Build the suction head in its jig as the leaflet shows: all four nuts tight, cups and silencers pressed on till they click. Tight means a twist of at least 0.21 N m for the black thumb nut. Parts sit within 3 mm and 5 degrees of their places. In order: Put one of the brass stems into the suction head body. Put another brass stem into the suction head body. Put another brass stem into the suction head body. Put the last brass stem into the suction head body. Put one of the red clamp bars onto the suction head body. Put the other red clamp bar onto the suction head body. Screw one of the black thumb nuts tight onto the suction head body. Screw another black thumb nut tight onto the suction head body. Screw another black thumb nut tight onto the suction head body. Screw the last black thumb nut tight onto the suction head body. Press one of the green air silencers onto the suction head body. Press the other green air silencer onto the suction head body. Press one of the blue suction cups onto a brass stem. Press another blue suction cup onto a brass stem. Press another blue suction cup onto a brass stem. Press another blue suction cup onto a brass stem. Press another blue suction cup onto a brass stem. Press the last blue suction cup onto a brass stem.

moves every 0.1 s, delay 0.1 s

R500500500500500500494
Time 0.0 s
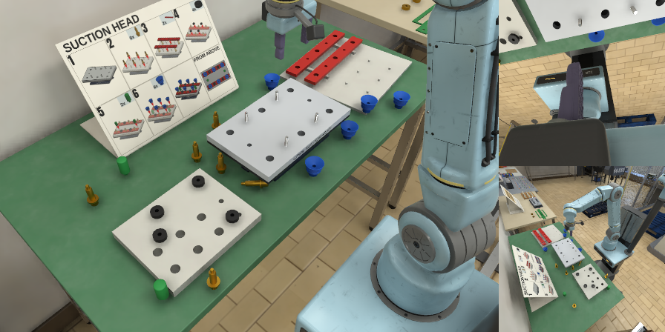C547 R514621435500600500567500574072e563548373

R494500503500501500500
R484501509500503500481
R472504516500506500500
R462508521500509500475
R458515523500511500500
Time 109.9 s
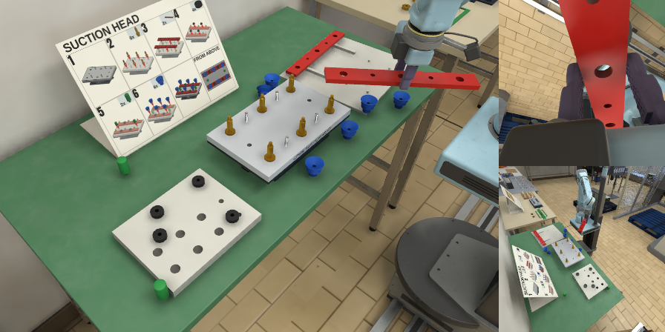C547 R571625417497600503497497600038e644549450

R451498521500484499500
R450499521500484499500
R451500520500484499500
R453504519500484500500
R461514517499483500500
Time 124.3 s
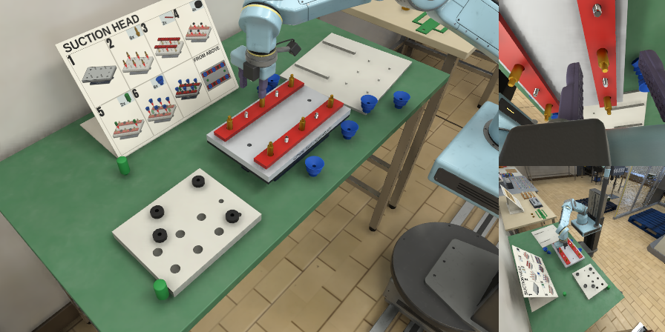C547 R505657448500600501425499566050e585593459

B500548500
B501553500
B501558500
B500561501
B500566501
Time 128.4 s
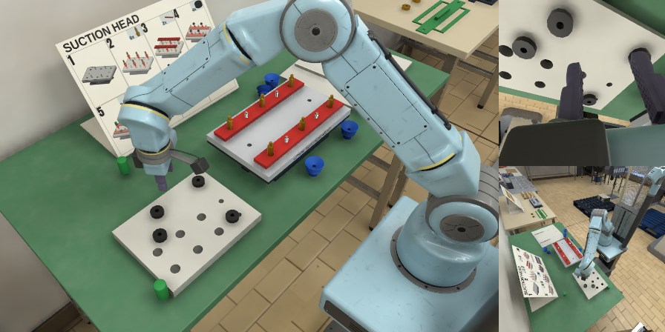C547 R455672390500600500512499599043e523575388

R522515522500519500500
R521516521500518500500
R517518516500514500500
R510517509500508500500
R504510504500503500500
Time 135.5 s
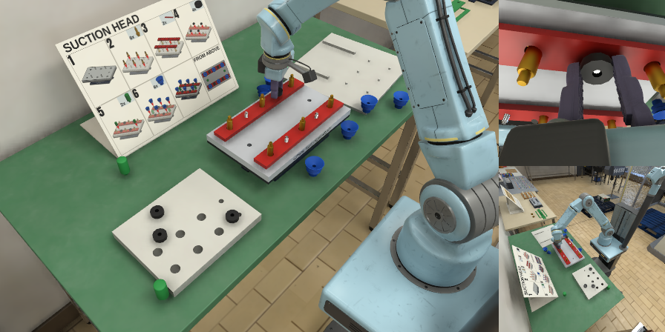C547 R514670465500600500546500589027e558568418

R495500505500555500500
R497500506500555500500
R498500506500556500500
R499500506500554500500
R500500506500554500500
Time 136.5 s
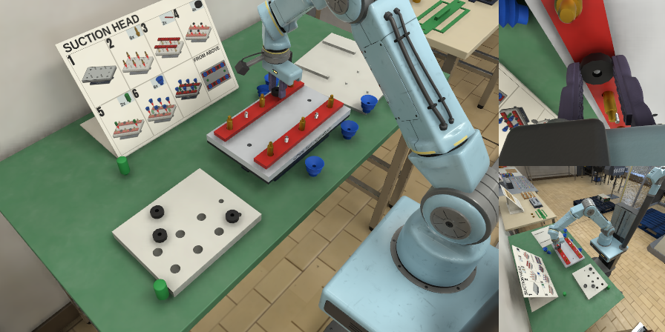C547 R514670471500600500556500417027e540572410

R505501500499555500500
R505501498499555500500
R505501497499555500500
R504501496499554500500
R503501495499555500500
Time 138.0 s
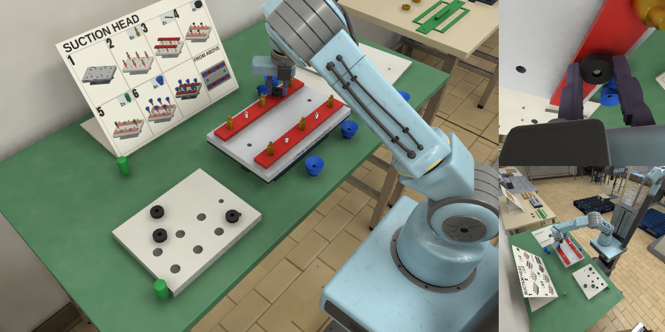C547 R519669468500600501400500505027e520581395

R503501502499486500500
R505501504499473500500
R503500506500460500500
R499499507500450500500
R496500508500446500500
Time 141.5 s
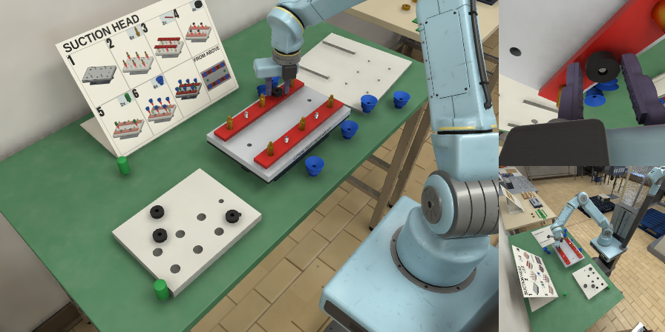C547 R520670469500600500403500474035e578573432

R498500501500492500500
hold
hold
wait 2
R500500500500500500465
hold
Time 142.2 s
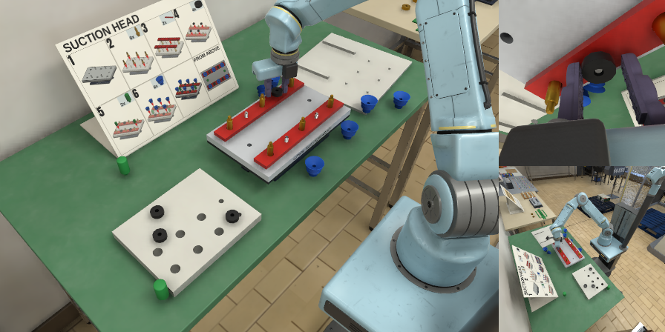C547 R519670469500600500407500462035e579575434

hold
hold
hold
hold
R500500499500505500500
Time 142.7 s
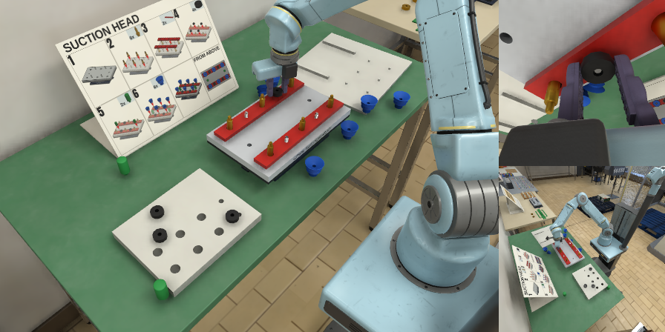C547 R519670469500600500408500462029e579575434

R500500498500517500500
R500501496500530500500
R500501495500541500500
R499501494500549500500
R498501494500552500500
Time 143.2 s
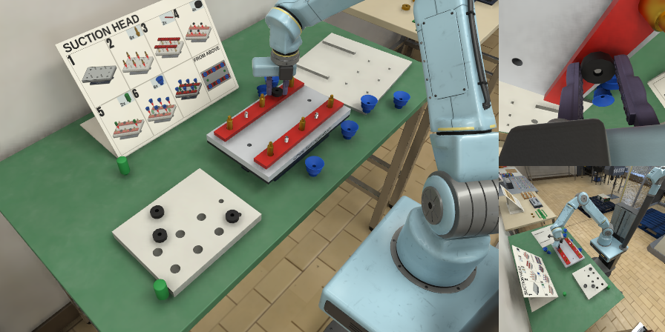C547 R519670468500600500400500503029e576572431

R496501495500553500500
R495501496500553500500
R494501496500554500500
R494501498500555500500
R493501499500556500500
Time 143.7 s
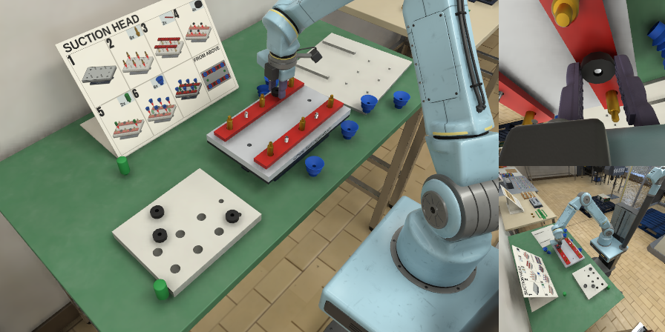C547 R517670465500600500449500586029e568569424

R493501501500556500500
R493501502500555500500
R494501503500554500500
R495501505500555500500
R496501506500555500500
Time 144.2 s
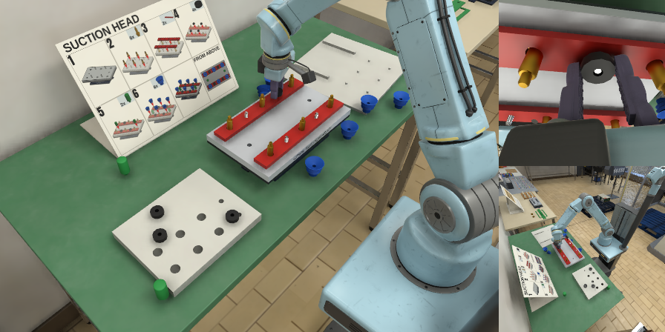C547 R514670465500600500539500592029e558568419

R497501506500555500500
R499501507500555500500
R500501507500555500500e487504496
R502501507500555500500
R503501507500555500500
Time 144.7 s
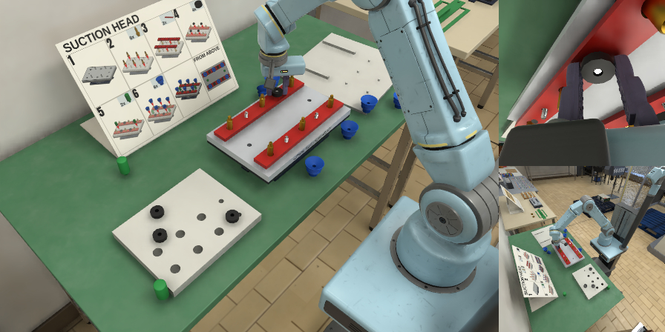C547 R512670468500600500599500512029e550569415

R504501506499555500500
R506501505499556500500
R507501504500555500500
R507501502499555499500
R508501501499555499500
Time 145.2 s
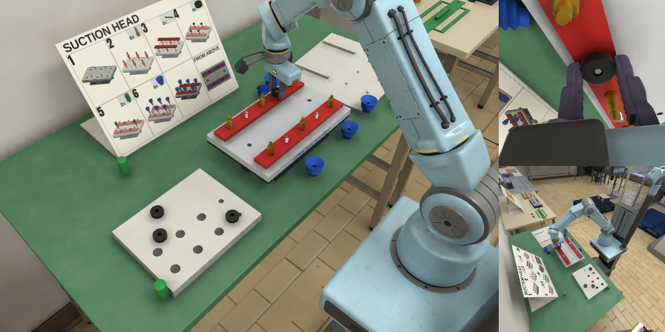C547 R514670471500600500552500414029e542571411

R508501499499556500500
R508501498499555500500
R507501497499554499500
R506502495499555499500
R505502494499555500500
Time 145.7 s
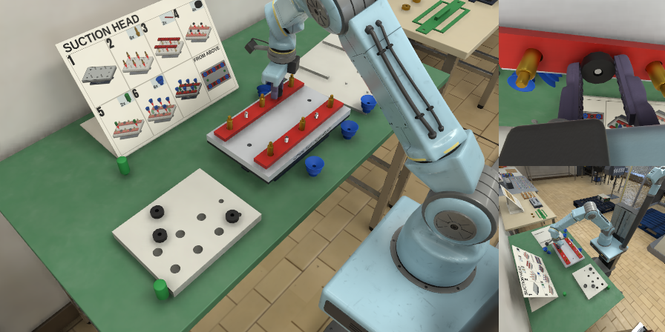C547 R518670472500600501452500412029e533574405

R504502493499555500500
R502502493499553500500
R501502494499544500500e485509491
R500502495499531500500e487509493
R500502497499516500500e490508495
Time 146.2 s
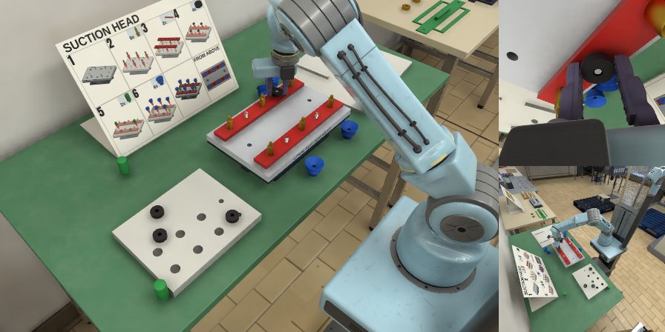C547 R520670469500600501400500491029e523578397

hold
hold
R500502499499500501514
R500502500499500501509
R500501500500499500500
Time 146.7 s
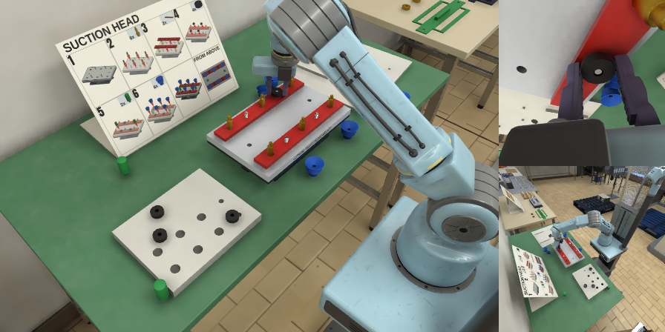C547 R520670468500600501400500505029e521580396

hold
R501500500500497500500
R503500502500486500500
R504500505500472500500
R502499507500458500500
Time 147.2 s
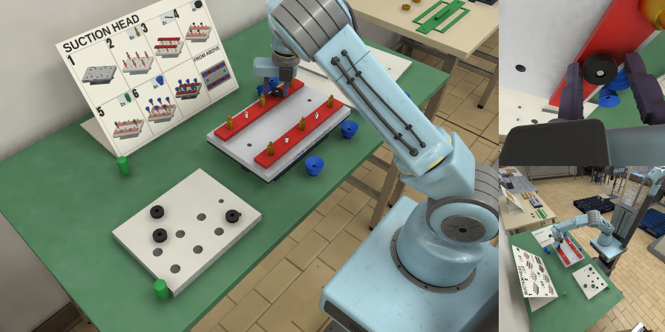C547 R520670468500600500400500496038e522579397

R498499508500449500500
R495499507500446500500
R494500507500445501500
R493500506500445501500
R492500504500445500500
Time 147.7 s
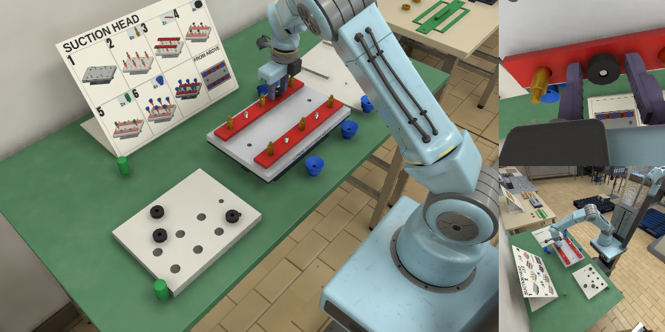C547 R519670472500600500443500418038e532575404

R491499501500446500500
R491499500500446500500
R491500498500445500500
R491500497500445500500
R493500495500446501500
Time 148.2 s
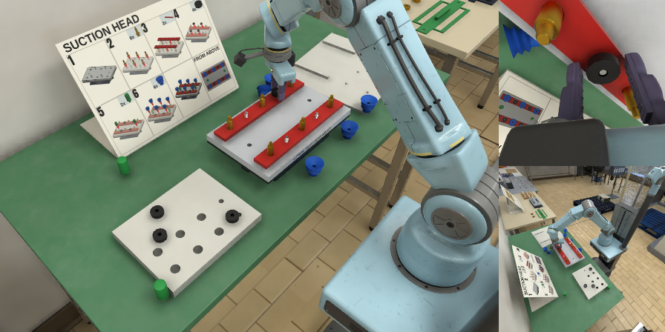C547 R515670473500600499533499405038e540573410

R494500493500446501500
R496500492500445500500
R497500492501446500500
R499500491501445500500
R501500491500445500500
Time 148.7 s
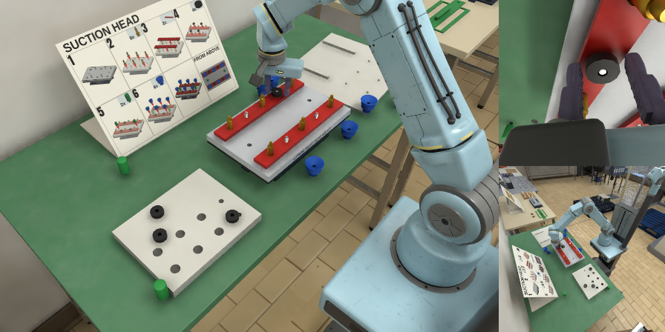C547 R511670469500600500600500490038e547570414

R503500492500445500500
R505500492500445500500
R506499493500445500500
R507500495500445500500e521497509
R508501496500446500500e521499510
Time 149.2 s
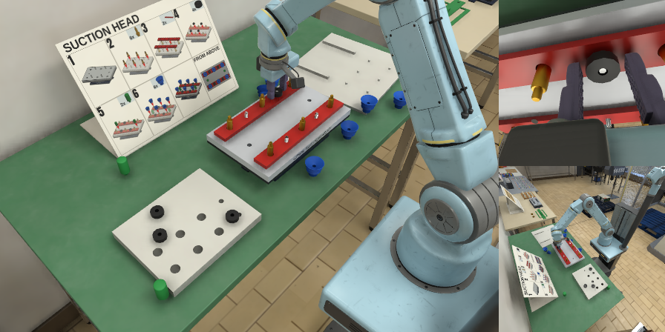C547 R513670465500600500558500582038e556568417

R509500498500445500500
R509500500500445500500
R509500502500446500500
R508500504500446500500
R507500505500445500500
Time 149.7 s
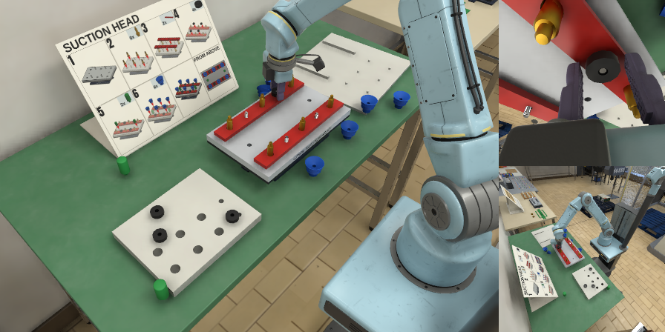C547 R517670464500600500469500595038e567568423

R506500506500447500500
R505500507500447500500
R503500508500448500500
R501500509499449500497e517512517
R498501507499456500507e514513517
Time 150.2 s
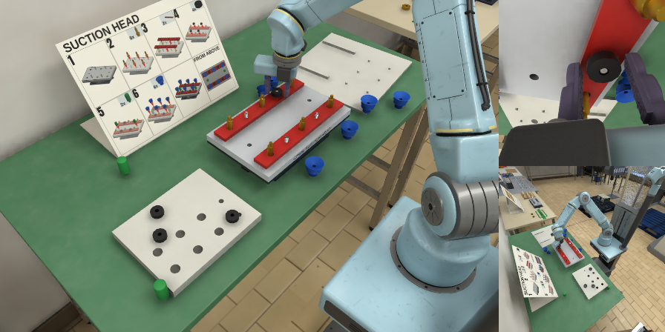C547 R520670467500600501403500523038e576571429

R496501505500466500500e508510512
R496500501500481500500
R498500500500494500500
hold
hold
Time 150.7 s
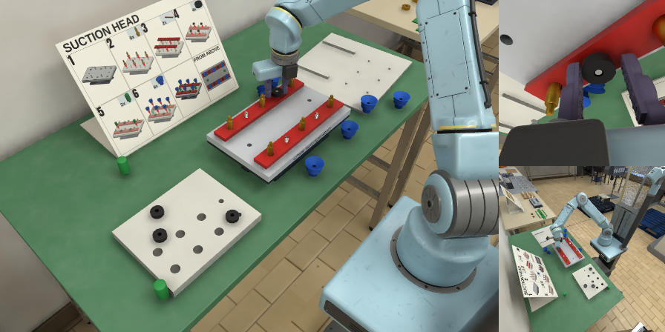C547 R519670469500600500408500462035e580575435

hold
hold
R500500500500500500465
hold
hold
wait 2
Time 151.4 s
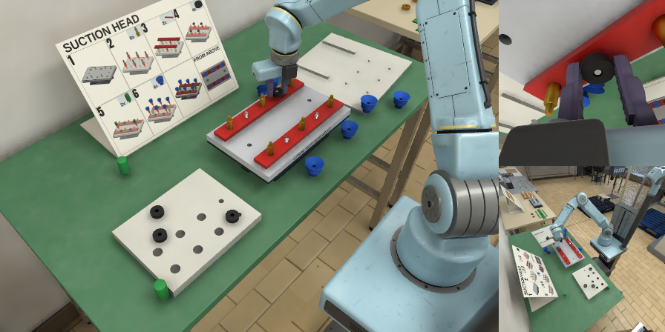C547 R519670469499600500408499462028e579575435

hold
R501500500500506500500
R501500498500518500500
R501500497500531500500
R500500495500543500500
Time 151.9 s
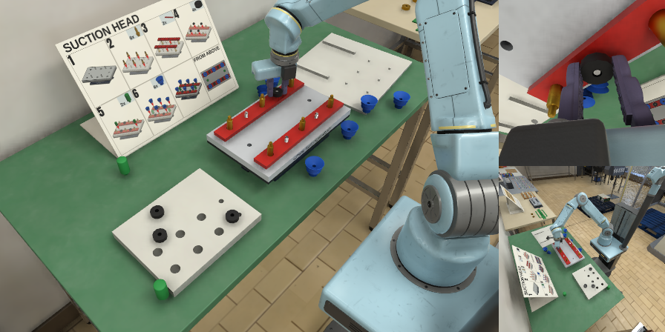C547 R519670469499600500405499469027e579574434

R500500495500550500500
R498500495500552500500
R497500495500553500500
R496500496500554500500
R495500497500554500500
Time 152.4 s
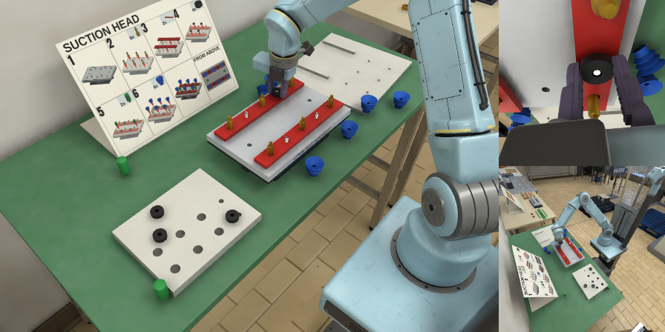C547 R518670466500600500415500552027e572570427

R495500498500555500500
R494500499500555500500
R494500500500556500500
R494500501500555499500
R495500503500555499500
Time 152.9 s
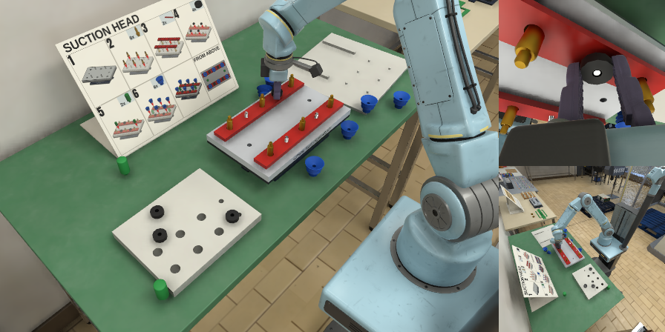C547 R515670465500600500501500600027e562568421

R495500504500555500500
R496500505500555500500
R497500506500554500500
R499500506500555500500e487503495
R500500506499555500500
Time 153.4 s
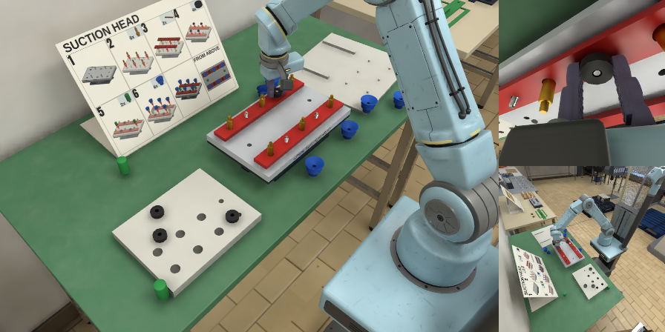C547 R513670467500600500591500541027e553569416

R501500506499555500500
R502500506499555500500
R504501506499554500500
R505501505499555500500
R506501504499555500500
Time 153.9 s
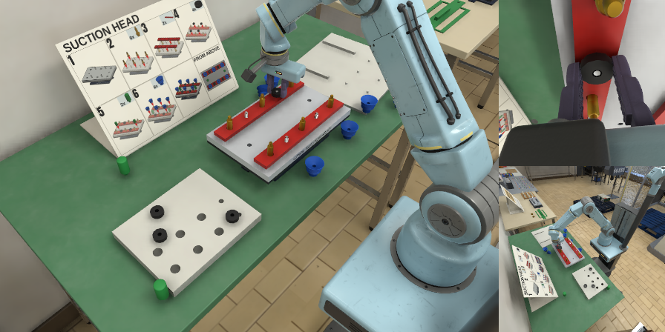C547 R513670470500600500581500441027e546570413

R507501503499555500500
R507501501499554499500
R507501500499555499500
R507501499499555499500
R507501498499554500500
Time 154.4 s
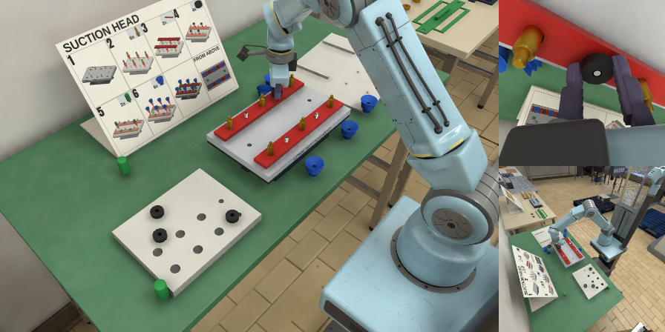C547 R516670472499600500500500400027e537572408

R506501496499555500500
R505501495499555500500
R504501494499554500500e483508488
R503501494498552500500e483509489
R502502495498543500500e482512489
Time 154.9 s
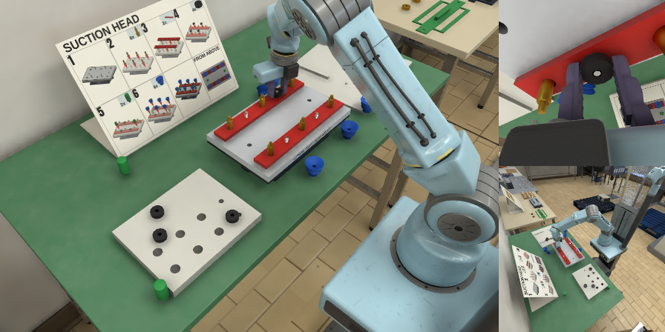C547 R519670470499600501409500458027e528576400

R501502496499531500500e480514489
R501501498499516500500e486511493
hold
hold
hold
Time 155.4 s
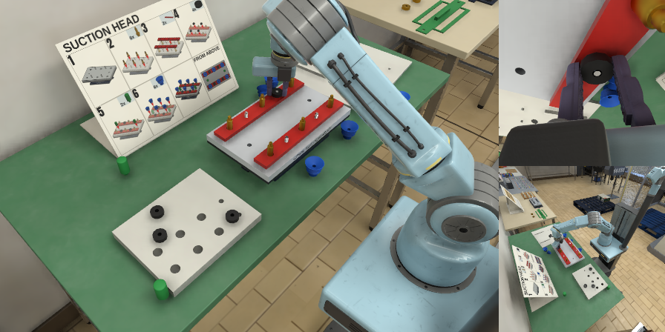C547 R519670468499600500400499505027e520581396

R501501500500500500514
R501501500500500500511
hold
hold
R501500500500495500500
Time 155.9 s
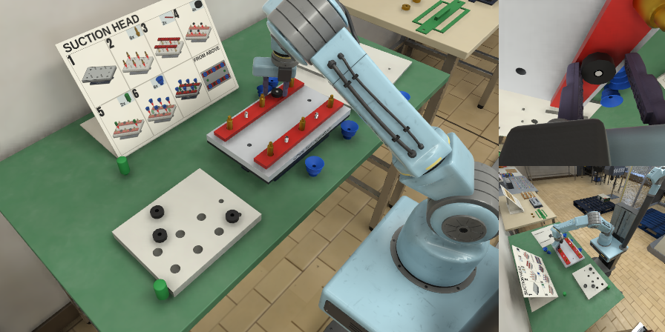C547 R520670468499600501400499506038e520581396

R503500502500484500500
R504500505500471500500
R501500507500458500500
R498499508500449500500
R495499507500446500500
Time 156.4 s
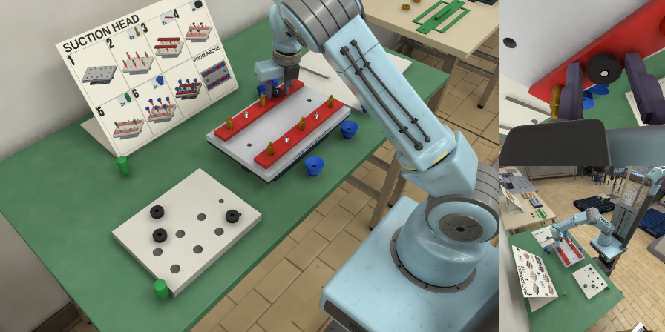C547 R521670470500600500406500465038e525578400

R494499507500445500500
R492500505500445501500
R492500504500445501500
R492500502501446500500
R491500500501445500500
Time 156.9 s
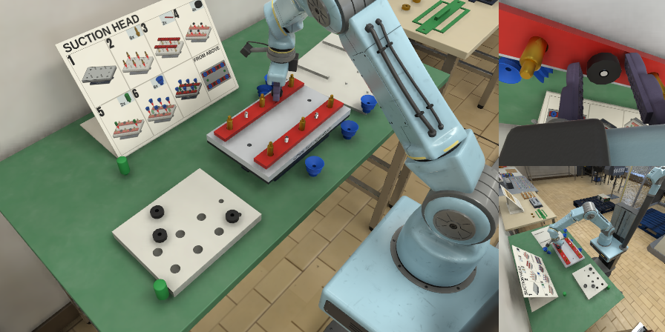C547 R517670473500600499493499400038e535574407

R491500497500445500500
R492500496500446500500
R493499495500446500500
R494499493500445500500
R495500492500445500500e517495508
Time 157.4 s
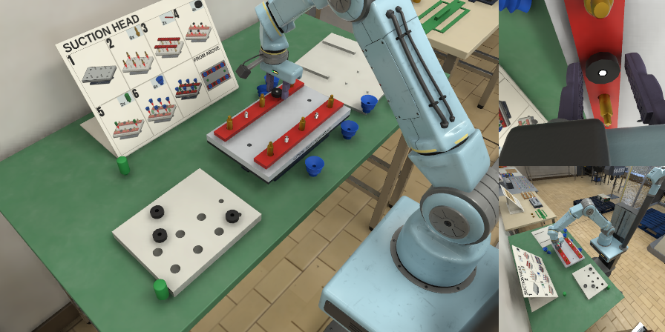C547 R512670471500600500583500444038e542572412

R497500491500445500500
R500500492500446500500
R501500491500445500500
R503500492500445500500
R505500492500445500500
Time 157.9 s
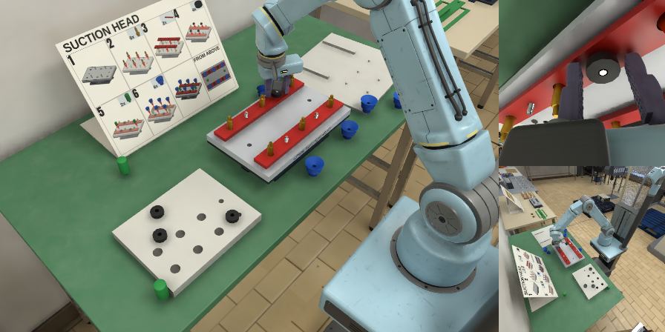C547 R511670467501600500590500543038e551569416

R506500493500445500500
R507500495500445500500
R508500497500445500500
R509500498500446500500
R509500500500446500500
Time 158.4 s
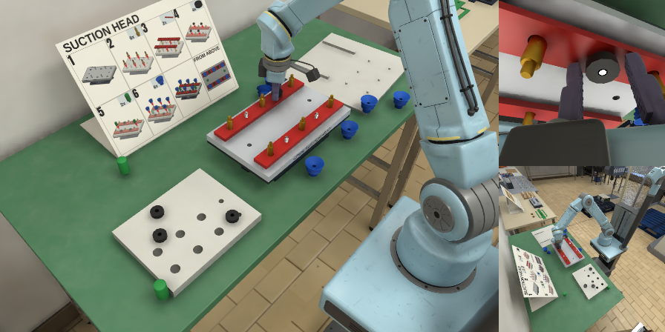C547 R515670464501600500508500600038e560567419

R509500502500445500500
R508500504500445500500
R507500505500446500500
R506500506499447500500
R505500507499448500500
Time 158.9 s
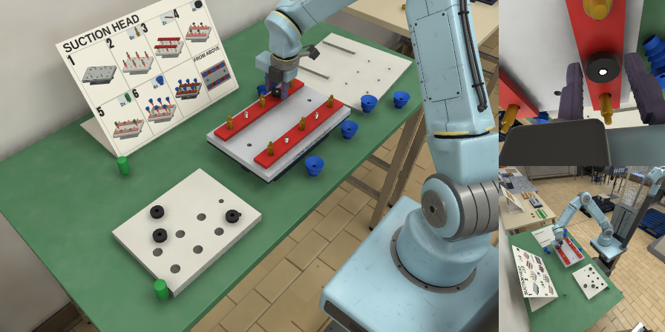C547 R519670465500600501424500565038e570568425

R503501509500447500500
R501500508500449500497e518513518
R498500507500457500500e515513517
R496500505500469500500
R496500501500482500500
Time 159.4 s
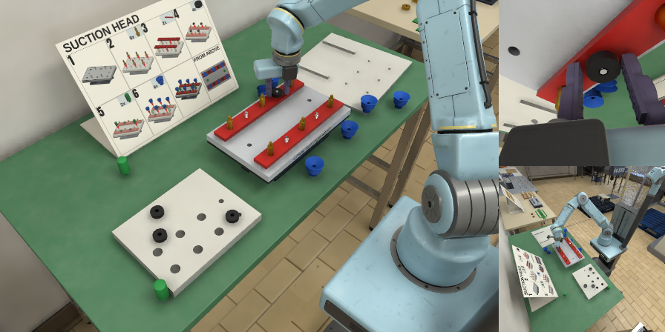C547 R520670469500600500404500472035e579574433

hold
hold
R499500500
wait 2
R500500500500500500465
hold
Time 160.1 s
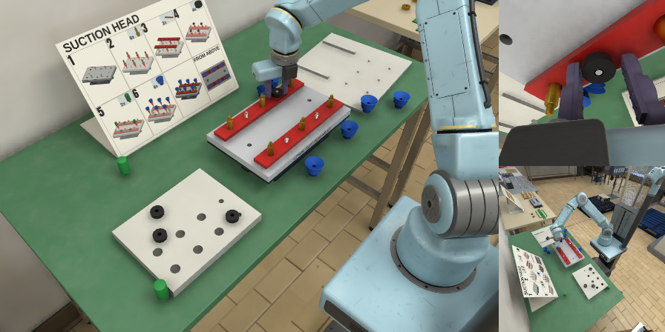C547 R519670469500600500407500462035e579575434

hold
hold
hold
hold
R500500500500502500500
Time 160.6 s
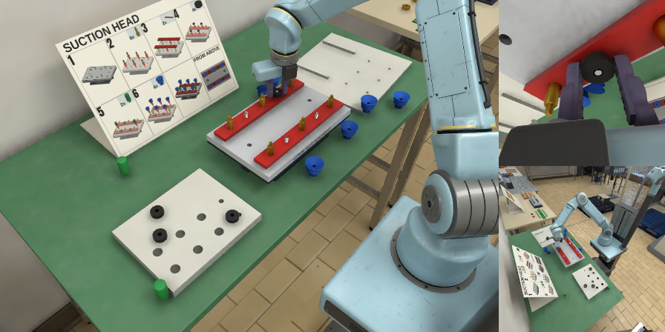C547 R519670469500600500408500462029e579575434

R500501499500513500500
R500501497500525500500
R500501496500538500500
R499501495500547500500
R498501494500552500500
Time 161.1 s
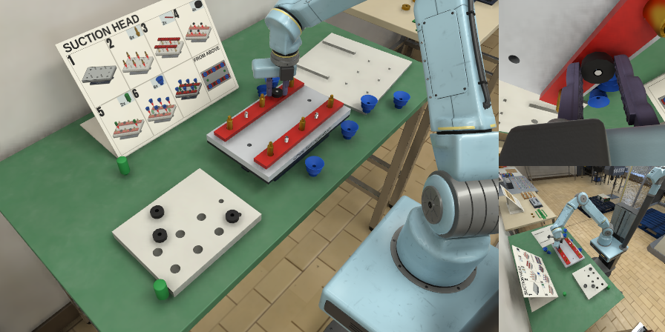C547 R519670468500600500401500487029e577573432

R497501495500553500500
R496501495500554500500
R495501496501555500500
R494501498501554500500
R494501499500554500500
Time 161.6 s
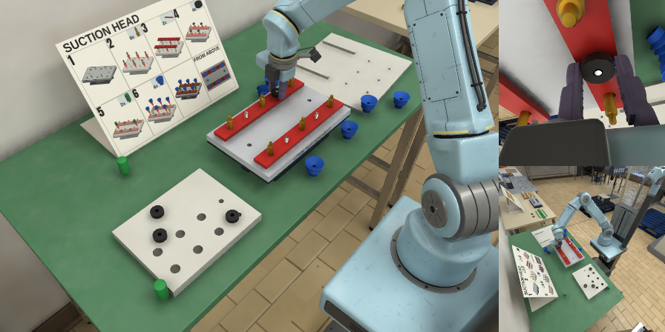C547 R517670465500600500444500583029e569569425

R494501500500554500500
R494501502500554500500
R494501503500554500500
R495501504500554500500
R496501505500554500500
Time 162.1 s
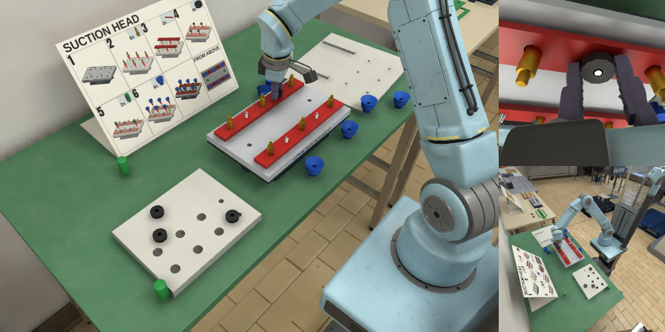C547 R514670465500600500542500591029e559568420

R497501506500555500500
R498501506500554499500e487503495
R500501507500554500500e487504496
R501501507500554500500e485504494
R503501507499554500500
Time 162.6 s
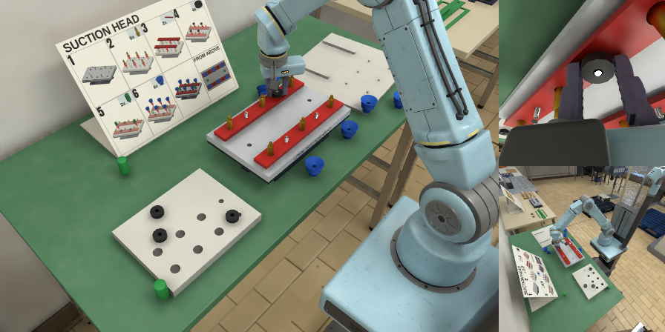C547 R512670468500600500599500511029e551569416

R504501506499554500500
R505501505499555499500
R506501504499554499500
R507501503499553499500
R507501502499553499500
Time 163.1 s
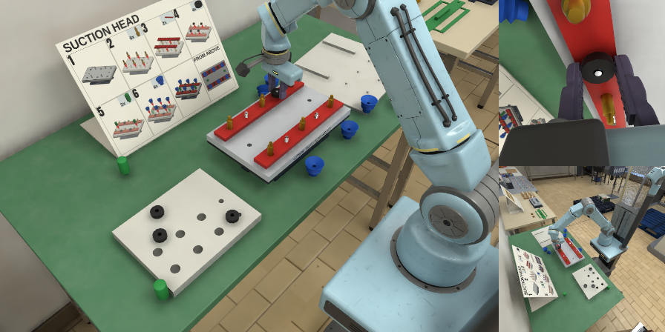C547 R513670471500600500568500427029e543571412

R508501500499554499500
R507502499499554499500
R507502498499553500500
R506502497499545500500
R504502497499535500500
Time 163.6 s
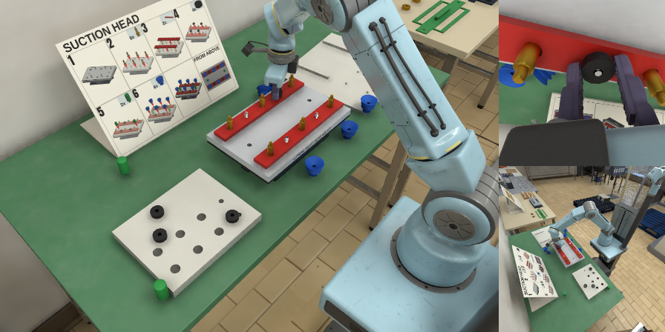C547 R517670472499600500465500406029e535573406

R503502498499520500500
R501501499499508500500
hold
hold
R501501499500513499500
